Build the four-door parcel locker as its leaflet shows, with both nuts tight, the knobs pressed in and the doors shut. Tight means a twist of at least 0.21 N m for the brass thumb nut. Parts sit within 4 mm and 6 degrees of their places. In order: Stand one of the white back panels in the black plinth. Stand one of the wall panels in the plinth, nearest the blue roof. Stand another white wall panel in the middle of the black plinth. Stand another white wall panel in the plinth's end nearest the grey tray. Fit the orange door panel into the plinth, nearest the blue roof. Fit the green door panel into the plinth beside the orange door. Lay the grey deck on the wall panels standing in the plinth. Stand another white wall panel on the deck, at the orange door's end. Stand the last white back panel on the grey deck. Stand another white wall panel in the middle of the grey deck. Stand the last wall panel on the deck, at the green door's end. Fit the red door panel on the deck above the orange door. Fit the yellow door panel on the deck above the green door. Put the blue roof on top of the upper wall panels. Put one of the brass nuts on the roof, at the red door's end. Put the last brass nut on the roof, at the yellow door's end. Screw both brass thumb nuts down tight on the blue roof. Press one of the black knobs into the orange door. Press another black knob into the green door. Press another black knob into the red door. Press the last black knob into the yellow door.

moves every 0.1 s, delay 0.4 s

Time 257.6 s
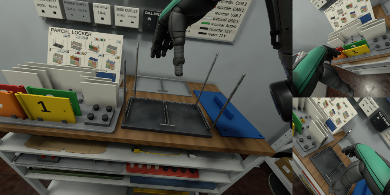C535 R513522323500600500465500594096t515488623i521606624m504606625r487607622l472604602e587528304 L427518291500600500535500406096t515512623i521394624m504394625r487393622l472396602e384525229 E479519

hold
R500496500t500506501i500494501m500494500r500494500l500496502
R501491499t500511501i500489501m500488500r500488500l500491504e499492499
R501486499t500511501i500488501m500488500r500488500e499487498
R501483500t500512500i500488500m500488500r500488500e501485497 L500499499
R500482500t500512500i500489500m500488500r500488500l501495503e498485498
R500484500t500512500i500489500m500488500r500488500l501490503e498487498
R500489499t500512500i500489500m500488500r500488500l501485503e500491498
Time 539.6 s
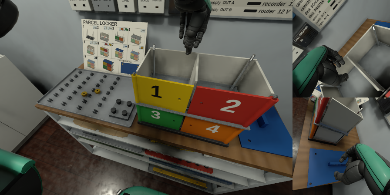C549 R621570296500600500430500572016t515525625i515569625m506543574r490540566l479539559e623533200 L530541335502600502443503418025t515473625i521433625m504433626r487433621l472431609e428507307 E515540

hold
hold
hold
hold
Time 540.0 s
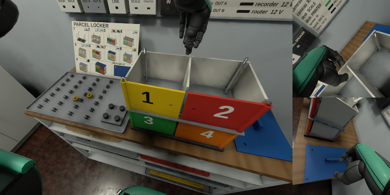C549 R621570296500600500430500571016t515525625i515569625m506543574r490540566l479539559e623533200 L530541335502600502443503418025t515473625i521433625m504433626r487433621l472431609e430507309 E515540

hold
hold
Lt500500499
Lt499505500i500494501m500497500r500501500
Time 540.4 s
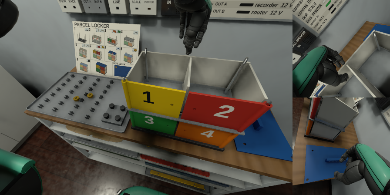C549 R621570296500600500430500572016t515525625i515569625m506543574r490540566l479539559e624533201 L530541335502600502443503418025t515473625i521433625m504433626r487433621l472431609e430507309 E515540

Lt499517502i501480503m500486502r501514492l502506499
Lt500530501i502470501m501473502r502523475l505520487
Lt500532498i502472498m502469500r502525456l507529469
Lt501522496i501481496m502474497r502513458l504522460
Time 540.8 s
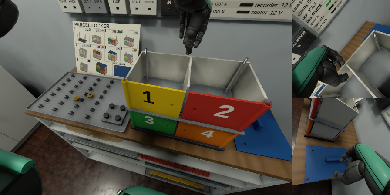C548 R621570296500600500430500572016t515525625i515569625m506543574r490540566l479539559e624534201 L530541335502600502443503418025t515473625i521433626m504433626r487433621l472431609e430507309 E515540

Lt500511497r501503472l501509465
Lr500499489l501501484
Lr500499496l501500496
Ll500499497
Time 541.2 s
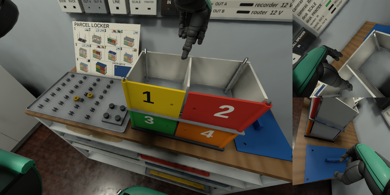C548 R621570296500600500430500572016t515525625i515569625m506543574r490540566l479539559e624534201 L530541335502600502443503418088t515505625i523401626m506403627r490460585l478458587e430507309 E515540

Ll500499497
Rt499495501i500506501m500500505r500500501 Lr500500499
Rt499484502i500515502m499504522r500499515l501497507
Rt500472500i503529500m497527543r498511540l500501528
Rt500469498i503529498m496550543r497547553l496527546
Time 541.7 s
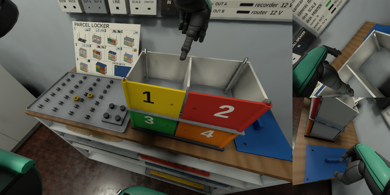C548 R621570296500600500430500572016t515525625i515569625m506543574r490540566l479539559e624534201 L530541335502600502443503418096t515512623i523394624m506393625r490460567l479462562e430507309 E515540

Ri505518497m499557526r496567537l493557538
Ri504509498m501532508r500549514l492559515
Rt500497499m501518500r501524500l497536497
Rr501508499l500514495
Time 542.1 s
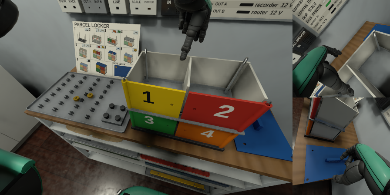C548 R621570296500600500430500572042t515510626i516586627m505548599r490539584l480536570e624534201 L530541335502600502443503418096t515512623i523394624m506393625r490460566l479461560e430507309 E515540

Rl501506497
Rr500503499l500504498
R500501501500499500500t500508501i500497501m500496500r500497500l500499501 L499498500t500492501i500503501m500504500
R498505505500497500500t500514501i500491501m500491500r500491500l499495503 L497489500t500487501i500509501m500510500
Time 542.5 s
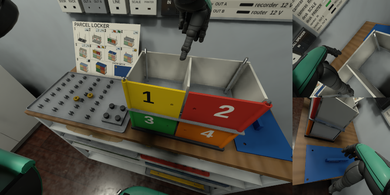C548 R621570296500600500430500571096t515489623i521606624m504601626r488602622l472597606e624534201 L530541335502600502443503418096t515512623i523394624m506393625r490460566l479461560e430507309 E515540

R497510511500494500500t500516501i500489501m500488500r500488500l500491504 L492481500t500485501i500512501m500513501
R495516516500490500500t500513500i500487500m500488500r500489500l500492504 L481480501500501500500t500487500i500511500m500513500
R493521521500487500500t500513500i500488500m500488500r500489500l500493503 L468486502500502500500t500487500i501510499m500512500
R490525524500485500500t500514500i500488500m500488500r500488500l500491502 L455496503500503500500t500486500i501511500m500512500
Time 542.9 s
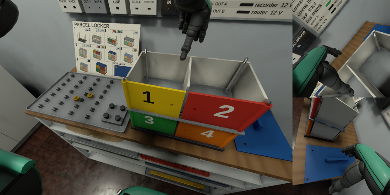C548 R621570297500600500430500571096t515490623i521605624m504605625r488606622l473602604e624534201 L530541335502600502443503418096t515510623i523395625m506394625r490460566l479461560e430507309 E515540

R489527526500483500500t500515500i500488500m500488500r500488500l500487501 L448507503499503501500t500492500i500512500m500512500e453513485
R490528527500482499500t500511500i500488500m500488500r500488500l500488500 L445514502499503501500t500495500i500506500m500506500
R490528529500482499500t500502500i500488500m500488500r500488500l500490500 L445516501i500505500m500505500
R490531531500483500500t500501500i500495500m500495500r500495500l500495500 L446517501499503501500t500499500i500501500m500501500
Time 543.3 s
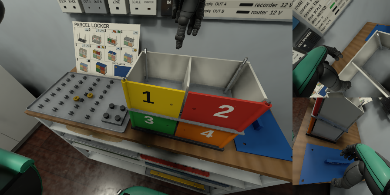C548 R619576303500600500421500562066t515508624i521589625m504590625r488591622l472592608e624542210 L523534335502600502442503419067t515492624i523410625m506410625r490460566l479461560e424506307 E515540

R489533531500484500500t500502500i500496500m500495500r500495500l500495500 L446517502499503501500t500494499i500504499m500504499r500500498l500500499
R491531527500485499500t500505499i500498499m500499499 L446516503499503501500t500499500i500501500m500501500r499500500l500501500
R493525521501487499500t500501500i500498500m500498500 L446516502499503501500t500494500i500504500m500504500r500500499l500500499
R495519514501489499500t500504500i500497500m500499500 L446516503t500502501i500501501m500500501r500500501l500500501
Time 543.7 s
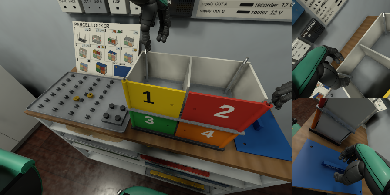C548 R616587314500600500409500541037t515522624i521574626m504575625r488576622l472577609e621553228 L501538336502600502439503421048t515483624i524421625m506421625r490460566l479461560e404513300 E515540

R497515509501491500500t501510498i500494499m500497500 L447516504500503501500t500502500
R499513505500494500500t500503500i500498500m500499500 L446517504500503501500i500499500m500499500
R500511503t500496500i500502500 L446518504499503501500t500502500
R500507501i500504501 L446517504499502500500
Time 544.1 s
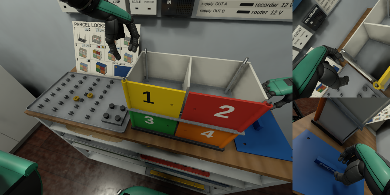C549 R612600325499600500402499520030t515525624i521570625m504571625r488571622l472572609e613557245 L479545337501600501436502424042t515480624i524423625m506424625r490460565l479461559e388523287 E515540

Rm500501500 L448517503499503500500
L454520502e490511470
Re502498498 L462523501500502501500e494511475
R500500500 L472524501
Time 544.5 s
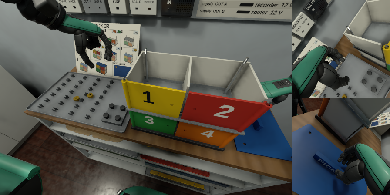C548 R611606328499600500401499511025t515528624i521567625m504569625r488571622l472572609e609558251 L457552339501600501433501426043t515482624i524424625m506424625r490460566l478461560e378530271 E515540

L482522501500501501500
L490521500
L496515500
L499508500
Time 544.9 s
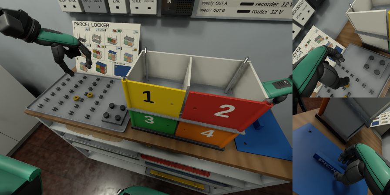C549 R611606327499600500401499511031t515524624i521570626m504570625r488571622l472572609e609558251 L438560340501600500430501428044t515483624i524424625m506424625r490460566l478461560e373534258 E515540

hold
hold
hold
hold
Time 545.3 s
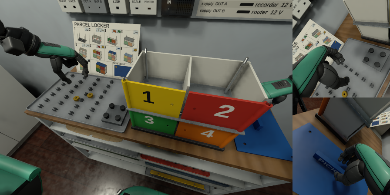C549 R611606328499600500401499511031t515524624i521570626m504570625r488571622l472572609e609557251 L433568340500600500430500429044t515483624i524424625m506424625r490460566l478461560e373536254 E515540

hold
L501500500
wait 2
R500500500
R500504500
R500509501
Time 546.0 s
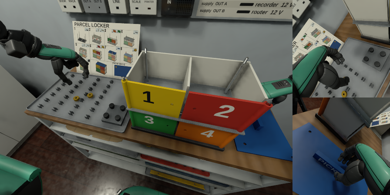C549 R611606328499600500401499511031t515524624i521570626m504570625r488571622l472572609e609557251 L433569341500600500430500429044t515483624i524424625m506424625r490460566l478461560e373536254 E515540

R500512501501500499500
R500512500
R500510499
R500508500 L500499500
hold
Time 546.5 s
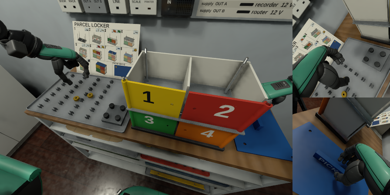C548 R611608328499600500401499511031t515524624i521570626m504570625r488571622l472572609e609558252 L433569341500600500430500429044t515483624i524424625m506424625r490460566l478461560e373536254 E515540

R500502500
hold
hold
Rt500502501i500496500m500498501r500497500l500497500
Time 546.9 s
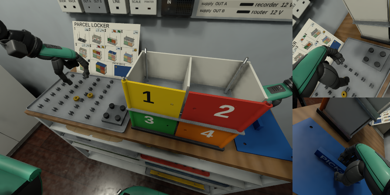C548 R611612328500600501401500511031t515524624i521570626m504570625r488571622l472572609e608559251 L433569341500600500430500429044t515483624i524424625m506424625r490460566l478461560e373536254 E515540

Rt500504501i500494500m500495501r500495500l500495500
Rt500504500i500494500m500495500r500495500l500495500
Rt500506500i500494500m500494500r500494500l501495500
Rt500505500i500494500m500494500r500494500l501494500
Rt500504500i500494500m500494500r500494500l500495500
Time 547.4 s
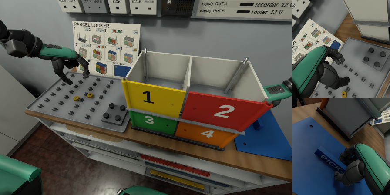C549 R611613328500600501401500511030t515524624i521569626m504570625r488570622l472572609e608560251 L433569341500600500430500429044t515483624i524424625m506424625r490460566l478461560e373536254 E515540

Rt500505500i500494500m500494500r500494500l500495500
Rt500505499i500499499m500494499r500494500l500495500
Rt500500499m500494500r500494500l500495500
Rt500505499i499494499m500498499r500493500l500493500
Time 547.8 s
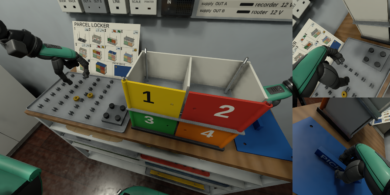C549 R611613328500600501401500511016t515530625i521561626m504563626r488563622l473565609e608560251 L433569341500600500430500429044t515483624i524424625m506424625r490460566l478461560e373536254 E515540

Rt501513497i499489498m500497498r500498499l500494500
Rt502521493i499487496m500496497r500497499
Rt502523491i499488495r500496498
Rt502523492i499487495m501494498r501497499l500499500
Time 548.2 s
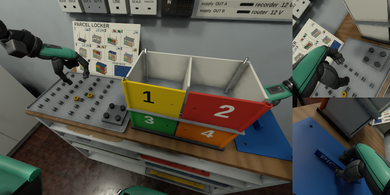C549 R611613328500600501401500511011t515532625i521560626m504557626r488556622l472558609e608560251 L433569341500600500430500429044t515483624i524424625m506424625r490460566l478461560e373536254 E515540

Rr501496498l501498499
hold
Rt502522492
R500498500
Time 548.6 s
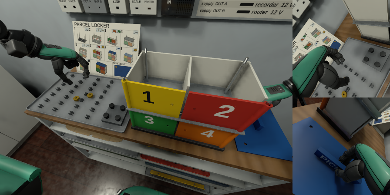C549 R611613328500600501401500511008t515533624i520557626m504556625r487554622l472552610e608560251 L433569341500600500430500429044t515483624i524424625m506424625r490460566l478461560e373536254 E515540

R500490500r500497499l500499500
R500479500
R500465500
R500456499
R500449499
R500445499
R500442499
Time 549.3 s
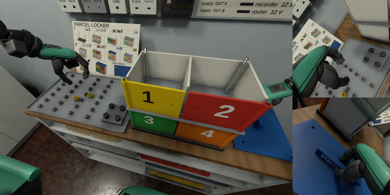C549 R611609328500600500401500511008t516533625i520557626m504555626r487553622l472551609e609559251 L433569341500600500430500429044t515483624i524424625m506424625r490460566l478461560e372536254 E515540

R499441500e502476507
R498441500t500522492i500485494m500496497e500474509
R498443500e498473510
R499443500e497469510
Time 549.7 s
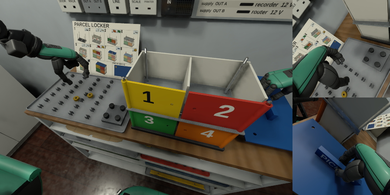C549 R611590328500600501401500511008t516533625i520557626m504556626r487553622l472551609e611553251 L433569341500600500430500429044t515483624i524424625m506424625r490460566l478461560e373536254 E515540

R499443500e496464509
R498442500e494460509
R495442500e491458507
R488448498500502500500e494467503
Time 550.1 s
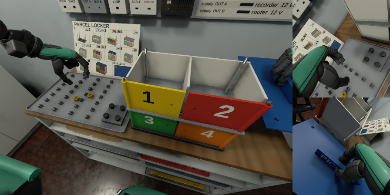C548 R611567328500600501401500511008t516533625i522557626m504556625r487553622l472551609e611543254 L433569341500600500430500429044t515483624i524424625m506424625r490460566l478461560e373536254 E515540

R481456498500506500500t499522492i498486495m500496499r501497499l501499500e498480497
R477471498500511500500e506494490
R478483497500516500500
R476492497500519501500
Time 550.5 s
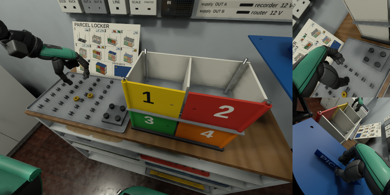C548 R610544328500600501401500511008t516533625i522557626m504556625r487553622l472551609e609528257 L433569341500600500430500429044t515483624i524424625m506424625r490460566l478461560e373536254 E515540

R474495497501519501500
R470499498501519501500
R468501498500519501500
R466502498500519501500
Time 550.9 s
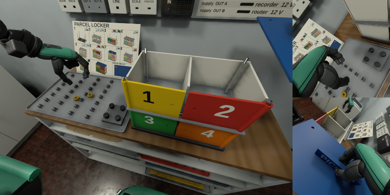C549 R602531327501600500403501525008t516533625i521557626m504556626r488553622l473551609e611523254 L433569341500600500430500429044t515483624i524424625m506424625r490460566l478461560e373536254 E515540

R466501498501519501500
R466501499501519500500e505499489
R466500499500519501500
R465500498500519501500i499485494m500497499l499500500
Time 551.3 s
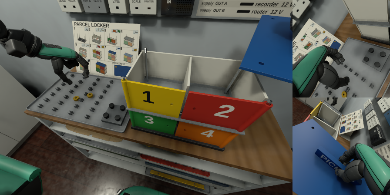C549 R590531326500600501413500550008t516533625i521557626m504556626r488553622l473551609e616527247 L433569341500600500430500429044t515483624i524424625m506424625r490460566l478461560e373536254 E515540

R466502497501519501500
R465502497501519500500
R464502498501519500500
R464502498500519501500
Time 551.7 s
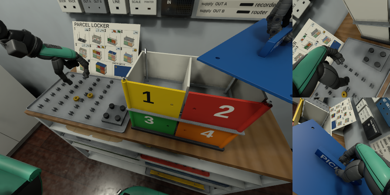C548 R576532326500600501430499571008t516533625i521557626m504556626r488553622l473551609e618527243 L433569341500600500430500429044t515483624i524424625m506424625r490460566l478461560e373536254 E515540

R465502498500519501500
R466501497500520501500e491489514
R467501496501519500500e489486515
R467501497501519500500
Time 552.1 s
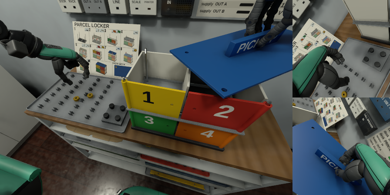C548 R562533326500600502451498587008t515533625i520557626m504556626r488553622l472551609e617526244 L433569341500600500430500429044t515483624i524424625m506424625r490460566l478461560e373536254 E515540

R467501498500518500500
R469502498500517500500
R473501498500515500500
R477500498500513500500t499521493i500484494l501500500
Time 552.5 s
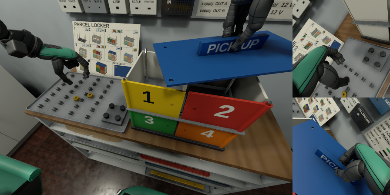C549 R548535325500600502477498597008t515533625i520557626m504556626r488553622l472551609e614522250 L433569341500600500430500429044t515483624i524424625m506424625r490460566l478461560e373536254 E515540

R481499498500511501500
R486499499500508500500
R490499499500505500500
hold
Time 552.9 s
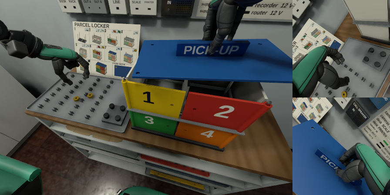C548 R536536324501600502500498600008t515533625i520557626m504556626r488553622l472551609e606517259 L433569341500600500430500429044t515483624i524424625m506424625r490460566l478461560e373536254 E515540

R498498499
hold
Ri500485494l499500500
R500499500
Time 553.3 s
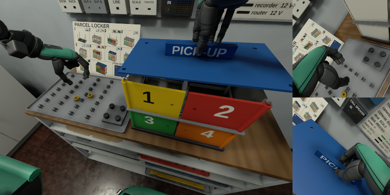C548 R530536324501600502513498599009t515532625i520557626m504556626r488553622l472552610e601515264 L433569341500600500430500429044t515483624i524424625m506424625r490460566l478461560e373536254 E515540

R500500501500501501500
R500501501500502502500
R500501501500502503500
R499501501
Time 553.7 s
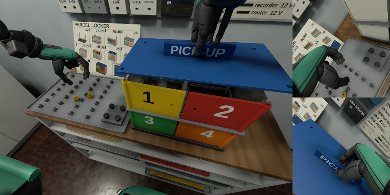C548 R529536324501600502513498599009t515532625i521557626m504556626r488553622l472552610e600514264 L433569341500600500430500429044t515483624i524424625m506424625r490460566l478461560e373536254 E515540

hold
hold
hold
R500499499499501500500
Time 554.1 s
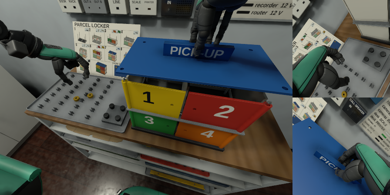C548 R529537324498600502515498599009t515532625i522556626m504556626r488554622l471552610e601515264 L433569341500600500430500429044t515483624i524424625m506424625r490460566l478461560e373536254 E515540

R501500500498502500500
R501501500497502500500
R500502500498502499500
R500503500
R499504500499501500500
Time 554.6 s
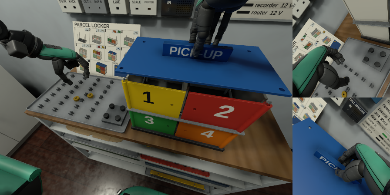C548 R529537324498600502516498599009t515532625i522556626m504556626r488554622l471552610e600515264 L433569341500600500430500429044t515483624i524424625m506424625r490460566l478461560e373536254 E515540

R500505500e501499499
R500505499
R501504499
R500504499t500522492m500498499
